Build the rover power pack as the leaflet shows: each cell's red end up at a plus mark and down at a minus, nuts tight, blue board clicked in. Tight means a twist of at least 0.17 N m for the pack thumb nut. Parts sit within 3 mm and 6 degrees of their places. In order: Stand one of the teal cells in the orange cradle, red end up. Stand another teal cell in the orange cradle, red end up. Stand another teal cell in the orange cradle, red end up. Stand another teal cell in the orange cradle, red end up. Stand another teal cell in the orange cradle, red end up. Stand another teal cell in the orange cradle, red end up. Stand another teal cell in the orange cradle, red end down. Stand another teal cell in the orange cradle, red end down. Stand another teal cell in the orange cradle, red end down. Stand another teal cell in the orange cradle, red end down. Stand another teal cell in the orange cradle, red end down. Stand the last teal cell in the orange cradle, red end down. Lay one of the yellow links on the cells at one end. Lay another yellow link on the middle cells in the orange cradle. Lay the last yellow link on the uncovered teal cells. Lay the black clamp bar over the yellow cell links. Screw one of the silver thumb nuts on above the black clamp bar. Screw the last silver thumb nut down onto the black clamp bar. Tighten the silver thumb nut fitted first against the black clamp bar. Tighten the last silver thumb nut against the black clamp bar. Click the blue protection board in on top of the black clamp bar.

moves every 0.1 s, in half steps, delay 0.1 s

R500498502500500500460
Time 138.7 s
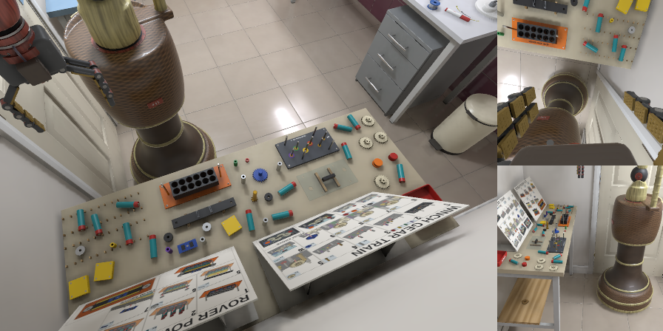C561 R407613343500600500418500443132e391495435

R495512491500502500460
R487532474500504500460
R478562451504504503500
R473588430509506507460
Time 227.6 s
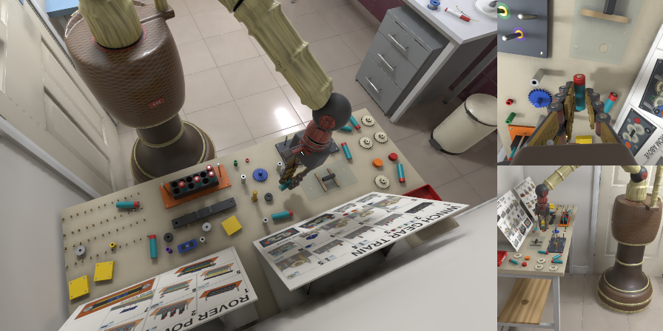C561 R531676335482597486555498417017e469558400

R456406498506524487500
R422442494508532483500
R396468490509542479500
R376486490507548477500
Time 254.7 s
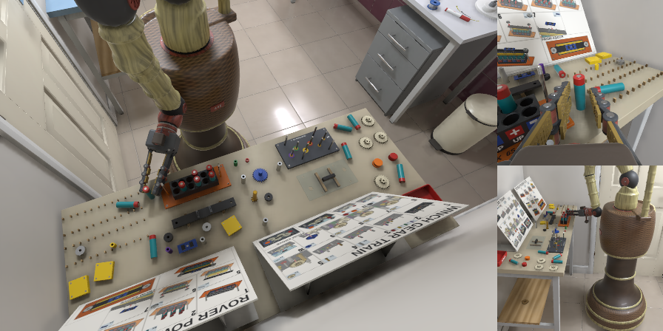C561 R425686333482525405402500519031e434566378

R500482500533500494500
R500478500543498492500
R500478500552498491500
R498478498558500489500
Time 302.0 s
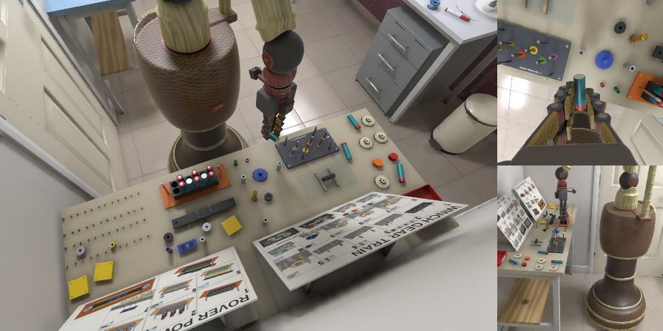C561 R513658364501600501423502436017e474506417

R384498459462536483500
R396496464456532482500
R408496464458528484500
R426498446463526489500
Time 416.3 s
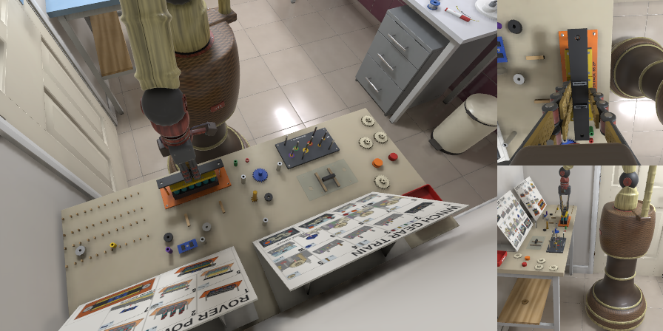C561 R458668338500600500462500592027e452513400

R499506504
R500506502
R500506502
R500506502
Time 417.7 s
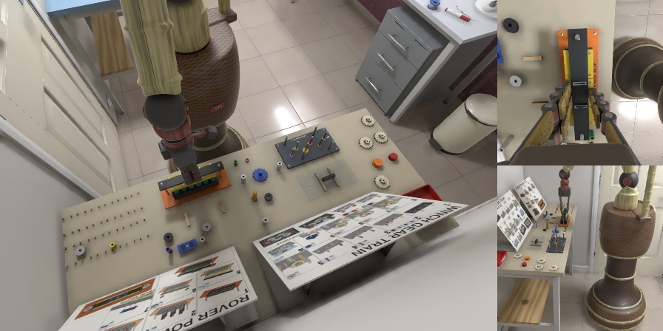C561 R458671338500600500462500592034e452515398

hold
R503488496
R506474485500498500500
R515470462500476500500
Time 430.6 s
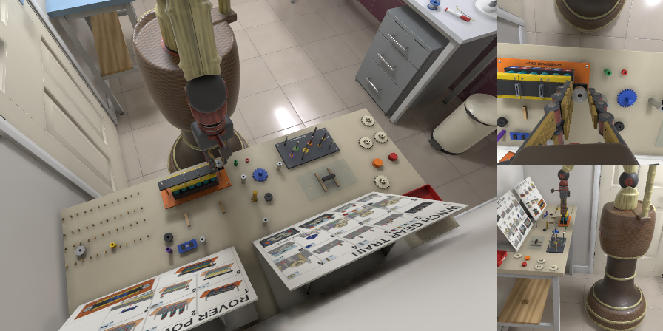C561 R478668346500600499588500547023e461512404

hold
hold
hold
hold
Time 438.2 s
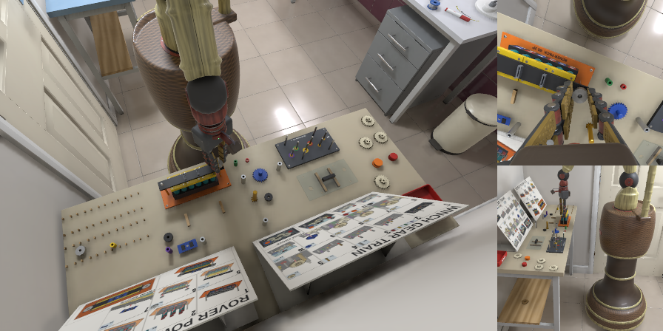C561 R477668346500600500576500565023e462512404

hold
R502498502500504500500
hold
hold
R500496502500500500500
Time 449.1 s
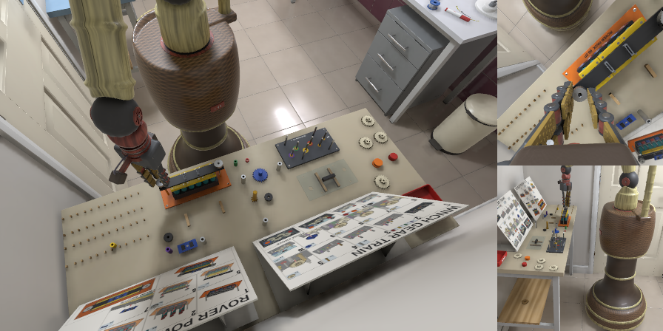C561 R438667330500600500595500469023e443515396

R499496504
hold
hold
hold
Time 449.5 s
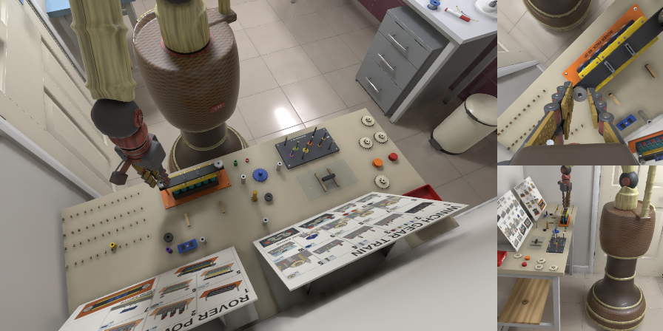C561 R438667330500600500595500469023e443515396

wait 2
R499496506500546500500
R499496506500592500500
R499496506500616500500
R499496506500616500500
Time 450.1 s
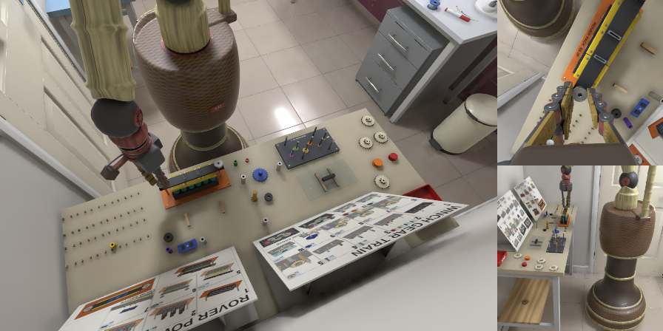C561 R438667330500600500575500434023e443515396

R499496506500616500500
R499496506502618500500
R499496508502618500500
R499496508502616500500
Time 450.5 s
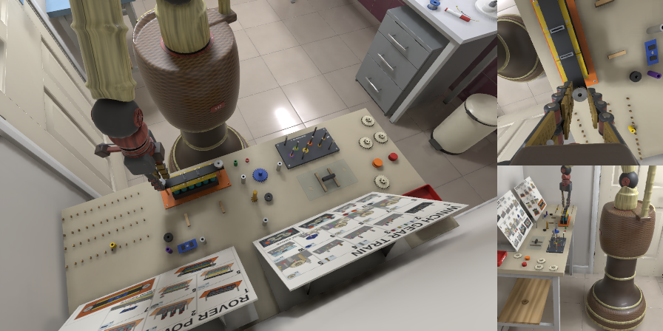C561 R438667329500600499490500400023e443515396

R499496508502616500500
R499496510502618500500
R501496510502618500500
R501496510502618500500
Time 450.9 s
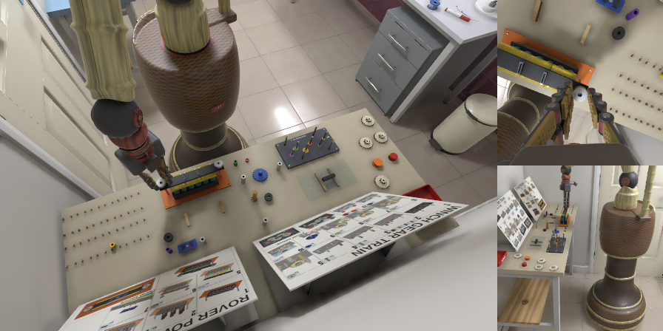C561 R438667329500600499427500432023e443515396

R501496510502616500500
R501496510502616500500
R501496510502616498500
R503496510502618498500
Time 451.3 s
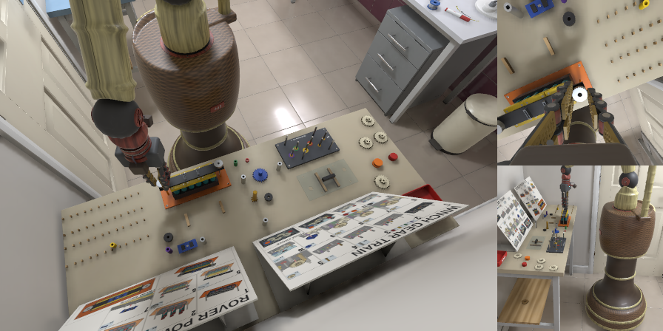C561 R437667329500600499402500518023e443515396

R503496508502618498500
R503498508502618500500
R503498508500616500500
R503498508500616500500
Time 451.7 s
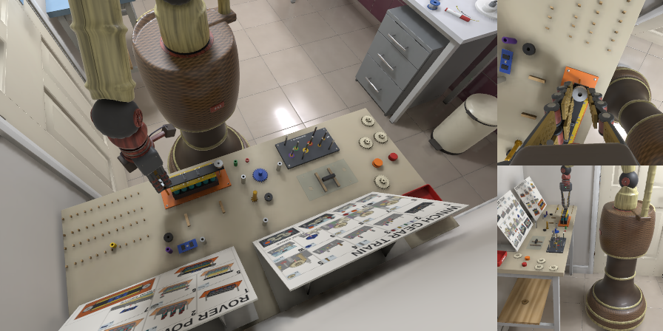C561 R437667330499600500439500580023e443515396

R503498508500616498500
R503498506500618498500
R503498506500618498500
R503498506500616500500
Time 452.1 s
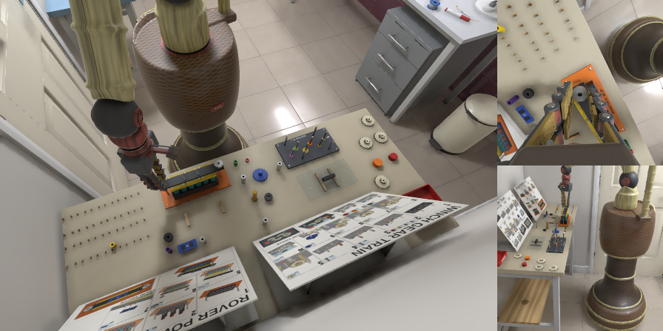C561 R437667330500600500528500596023e443516396

R503498506500616500500
R503498506500616500500
R501498506500618498500
R501498506500610500500
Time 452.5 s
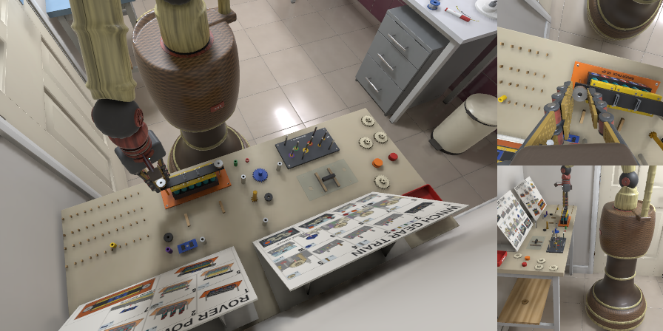C561 R438667330500600500590500544023e443516396

R501498506500572500500
hold
hold
hold
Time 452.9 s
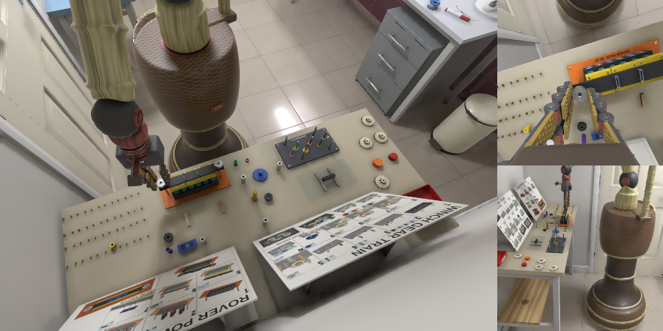C561 R438667330500600500599500514023e443516396

R501498506502500500510
R501498506502500500509
hold
hold
hold
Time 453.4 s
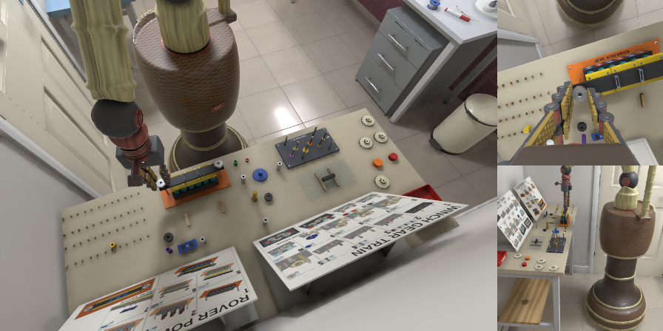C561 R438667330500600501599500514028e443516396

hold
R500496502500476500500
R500496502500432500500
R500496502500398500500
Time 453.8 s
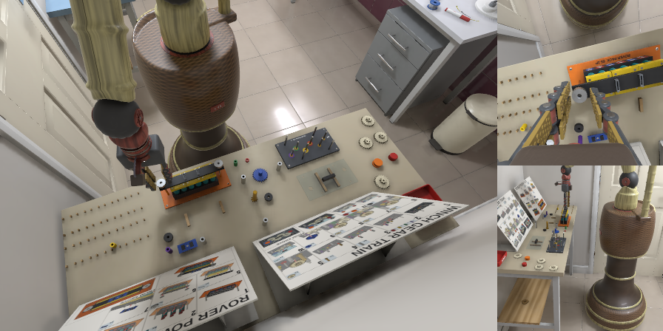C561 R438667330500600501594500535032e443516396

R502496502500386500500
R502498502500384498500
R500498502500384498500
R500496502500384500500
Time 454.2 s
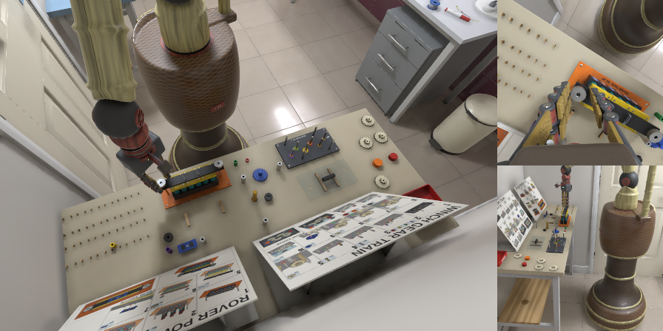C561 R438667330500600501547499588032e443516396

R499496504500384500500
R501496504500384500500
R500498502500384498500
R500498502500384498500
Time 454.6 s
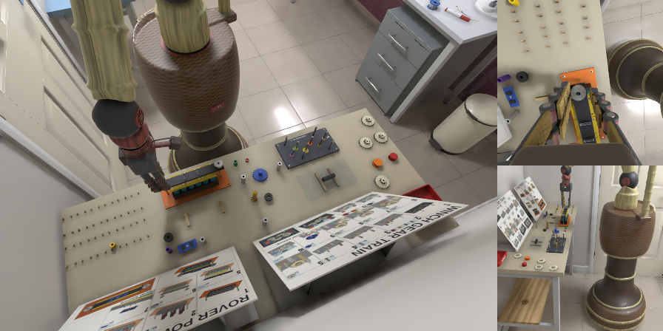C561 R438667330500600500466500594032e443516396

R500498502500384500500
R502496502500384500500
R502496502500384500500
R500496502500384500500
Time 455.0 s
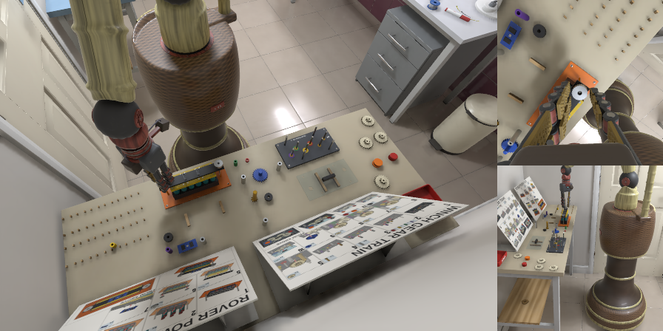C561 R438667330500600501404500528032e443516396

R499498504500384500500
R499498504500384500500
R500498502500384500500
R500496502500384500500
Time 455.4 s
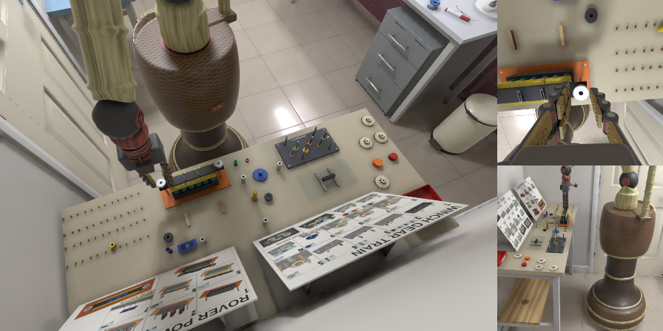C561 R438668330500600501410500457032e443516396

R502496502500384500500
R501498504500386498500
R502498502500386498500
R500496502500384500500
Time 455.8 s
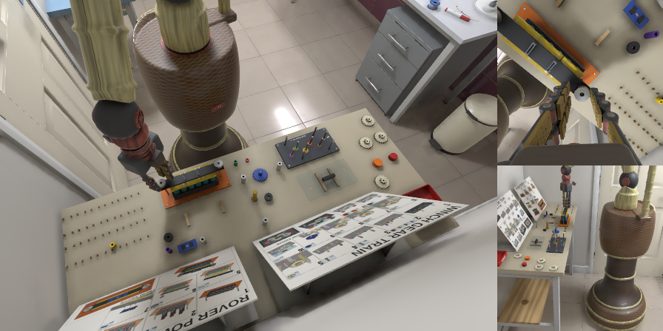C561 R438668330500600501481501402032e442516395

R500496502498384500500
R499498504498384500500
R499498504500384500500
R502496502500384500500
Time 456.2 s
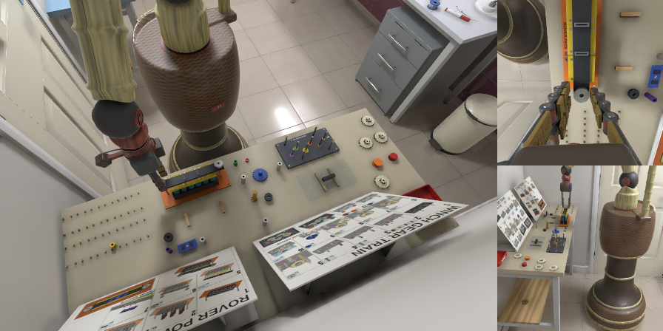C561 R438668330500600500560500420032e443516396

R502496502500384500500
R500496502500410500500
R499496504500454500500
hold
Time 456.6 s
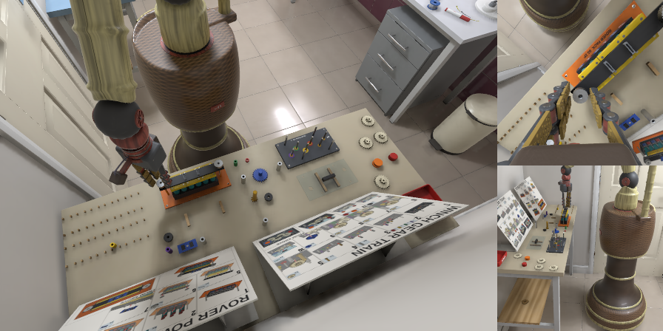C561 R438668330500600500595500470032e443516396

hold
R502498502500500500468
hold
hold
R500496502
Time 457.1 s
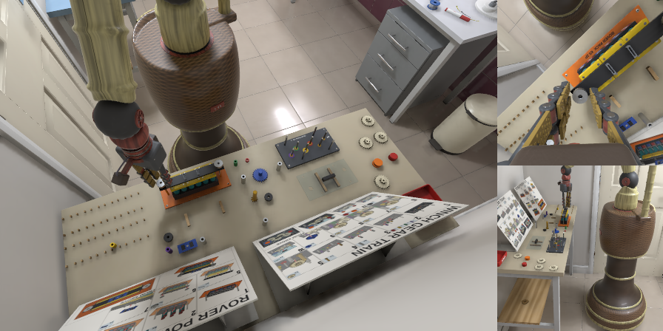C561 R438668330500600501596500471032e443516395

hold
hold
hold
hold
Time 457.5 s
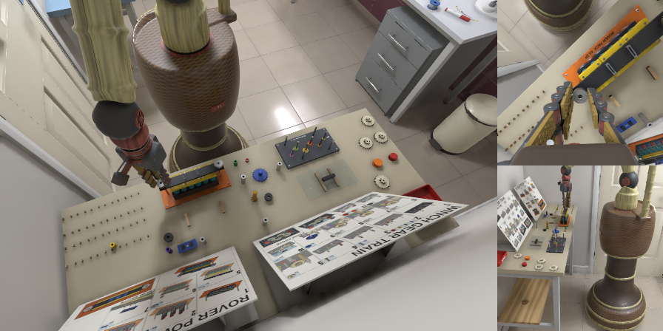C561 R438668330500600501596500470024e443516395

R500496502500526500500
R500496502500570500500
R500496502498602500500
R499496504500614502500
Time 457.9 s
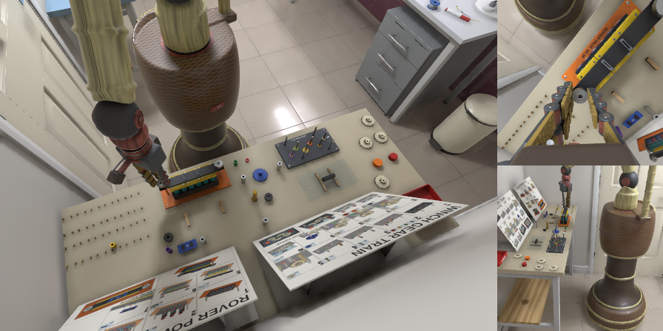C561 R438668330500600501587500450023e443516395

R497496504500616502500
R497496504500618500500
R497496506500618500500
R497496506500616502500
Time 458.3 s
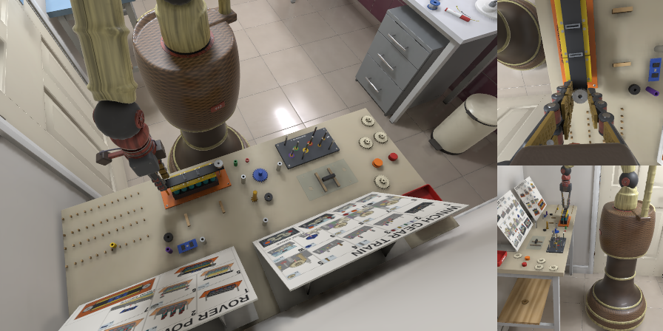C561 R438668330501600500512500401023e442516396

R497496508502616502500
R497496510502616500500
R497496510502618500500
R496496512502618500500
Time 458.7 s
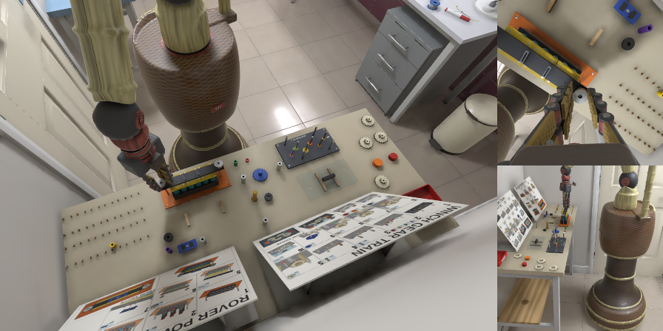C561 R438668329500600500443500418023e442516396

R498496512502616500500
R498496512502616500500
R500496512504616501500
R500496512504616501500
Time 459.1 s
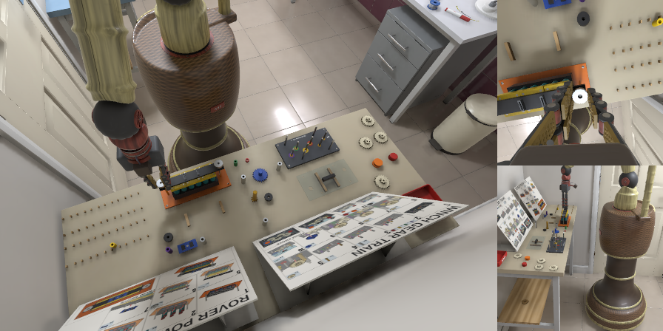C561 R438668329500600499401500487023e442516396

R502496512502616498500
R502496512502618498500
R504496513502618498500
R505498511502616498500
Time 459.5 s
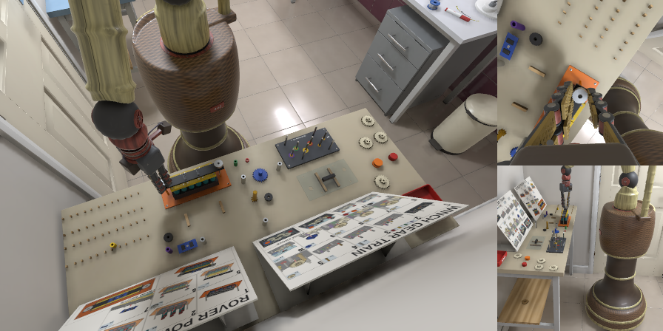C561 R437668329500600499431500573023e443516396

R505498511502616498500
R505498509502616498500
R507498509502616498500
R507498507500616498500
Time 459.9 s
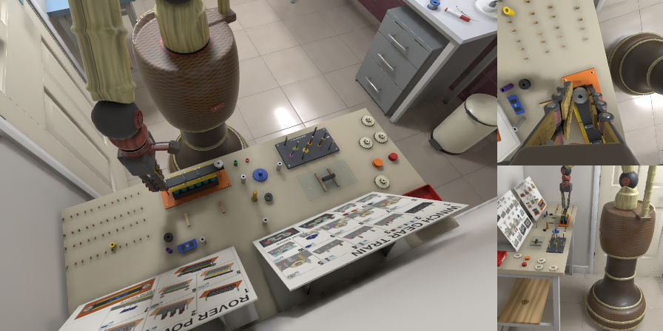C561 R437668330500600500507500600023e443516396

R505498507500618498500
R505498505500618498500
R505498505500616500500
R505498505500616500500
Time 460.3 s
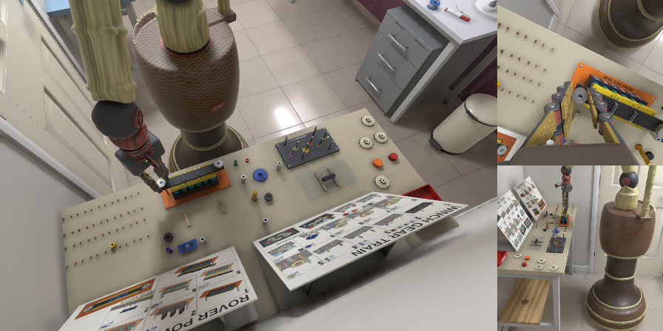C561 R437668330500600500579500561023e443516395

R503498504500592500500
R504498503500548498500
hold
hold
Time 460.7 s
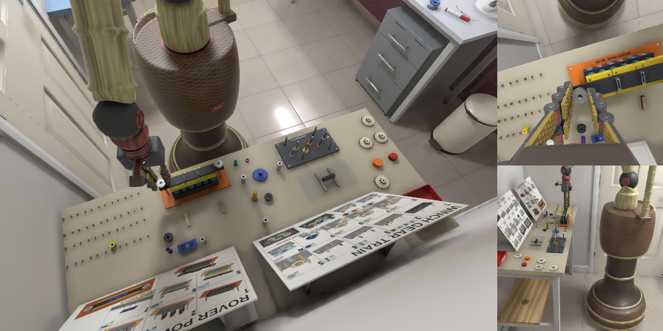C561 R438668330500600501599500514023e443516395

R502498502500500500510
R502498502500500500508
hold
hold
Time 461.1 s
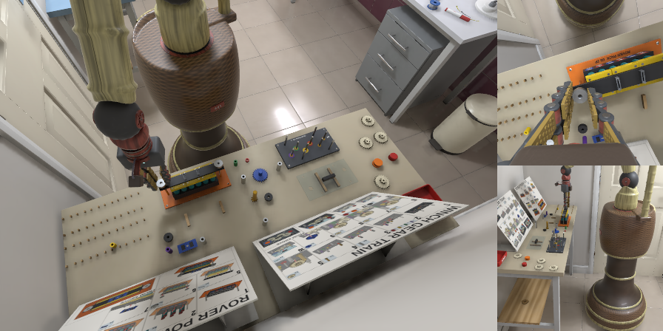C561 R438668330499600501599500514025e443516395

R501496504
hold
R499496504498492500500
R499496504500454500500
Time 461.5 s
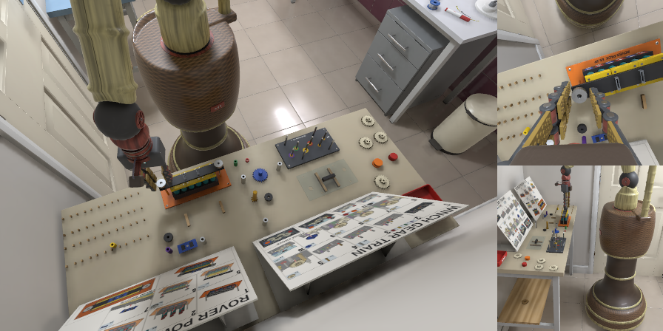C561 R438668330500600501599500514032e443516395

R499496504500410500500
R502496502500388500500
R502498502500384498500
R500496502500384498500
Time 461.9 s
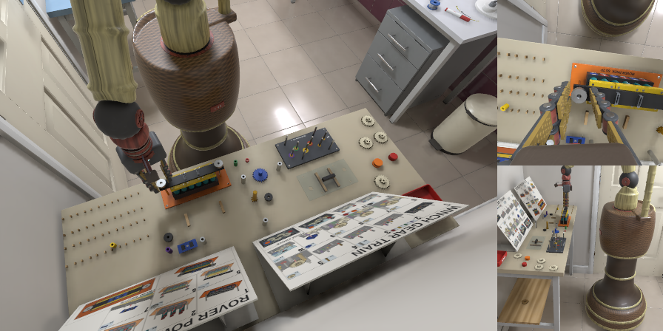C561 R438668330500600500579500562032e443516396

R500496502500384500500
R500496502500384500500
R501498504500384500500
R500496502500384500500
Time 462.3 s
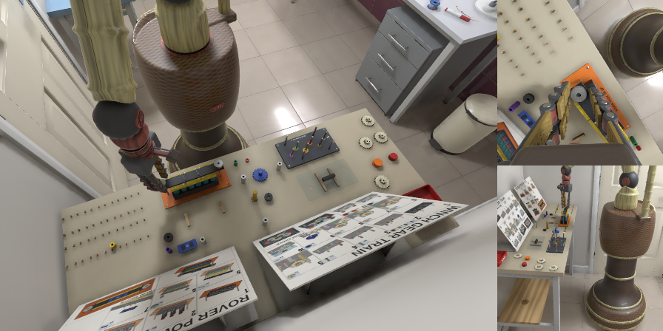C561 R438668330500600500507500600032e443516395

R500496502500384500500
R500496502500384500500
R499498504500386500500
R501496504500386500500
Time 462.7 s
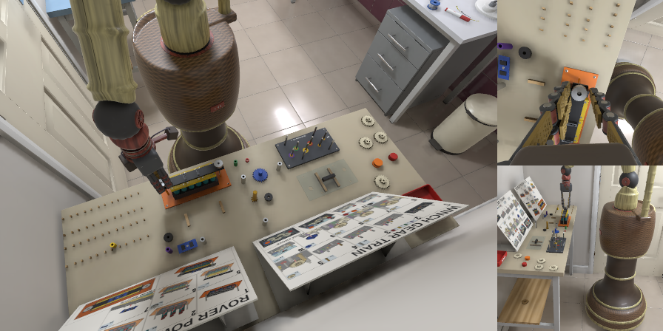C561 R438668330500600500431500572032e443516395

R502496502500384500500
R500496502500384500500
R500498502500384500500
R500496502500384500500
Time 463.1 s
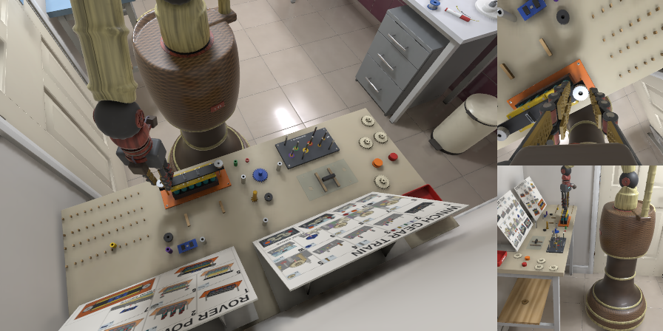C561 R438668330500600500401500487032e443516395

R502496502500384500500
R500496502500384500500
R499498504500384500500
R500496502500384500500
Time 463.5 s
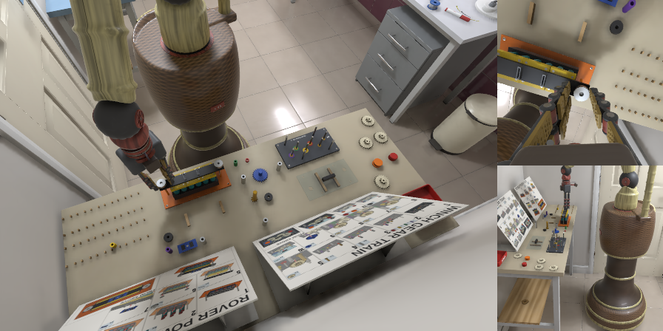C561 R438668330500600500435500424032e443516395

R502496502500384500500
R502496502500384500500
R501498504500384500500
R499496504500384500500
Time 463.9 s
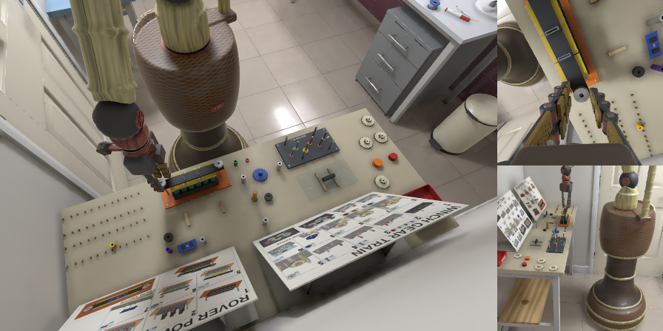C561 R438668330500600500523500403032e443516395

R500496502500384500500
R500496502500386500500
R502498502500392500500
R502496502500430500500
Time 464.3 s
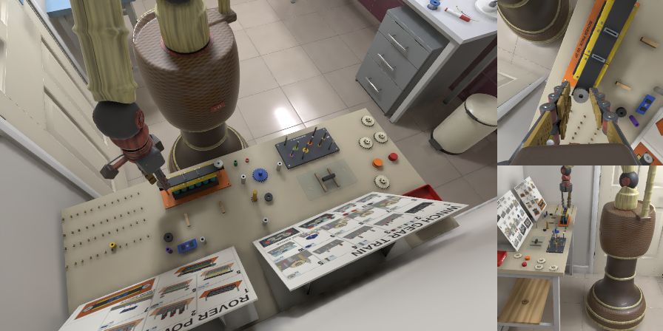C561 R438668330500600501582501442032e443516395

hold
R499496504
R499498504500500500468
hold
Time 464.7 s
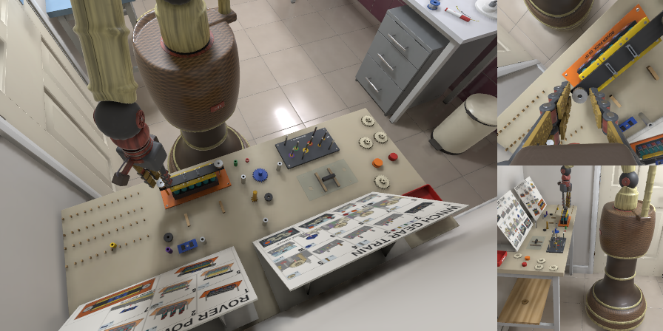C561 R438668330500600501595501470032e443516395

R500496502
hold
hold
hold
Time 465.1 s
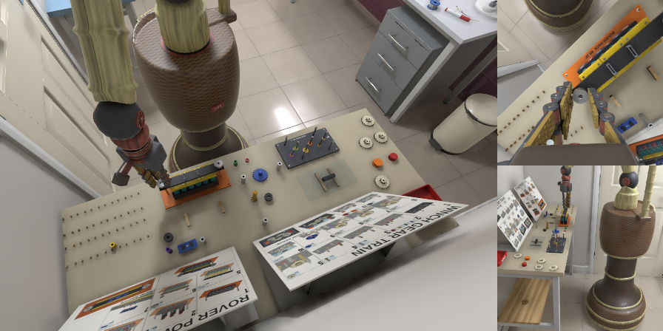C561 R438668330500600501596501470025e443516395

hold
hold
R500496502498508500500
R500496502498546500500
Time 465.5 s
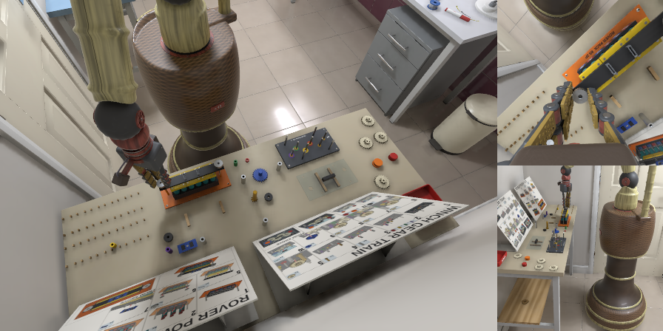C561 R438668330500600501595501470024e443516395

R500496502500588500500
R500496502500612500500
R499496504500616500500
R497496504500616500500
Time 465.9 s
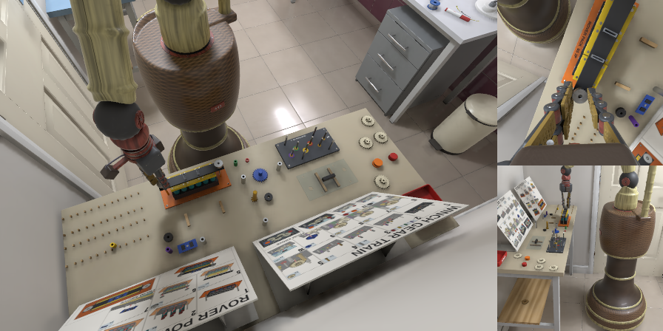C561 R438668330500600500568500427024e443516395

R497496506500616500500
R497496506500618502500
R497496508502618502500
R497496508502618500500
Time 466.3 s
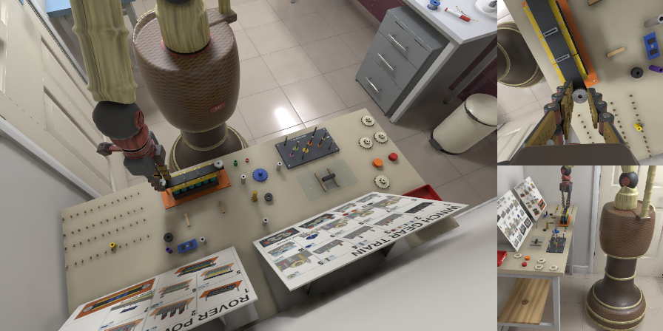C561 R438668329500600499481499402024e443516395

R497496510502616500500
R499496510502616500500
R499496510502616500500
R499496510502618500500
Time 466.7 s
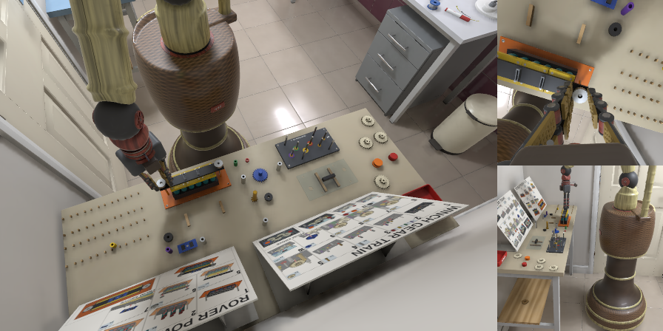C561 R438668329500600499421500439023e442516396

R501496510502618500500
R500496512502616500500
R501496510502616498500
R503498510502616498500
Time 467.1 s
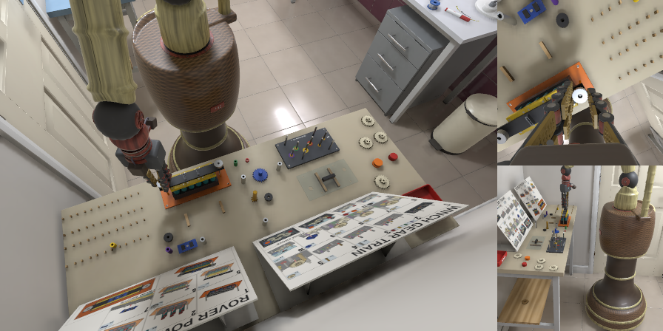C561 R438668329500600499402500518023e443516396

R503498510502618498500
R503498510502618498500
R505498511502616498500
R505498509502616500500
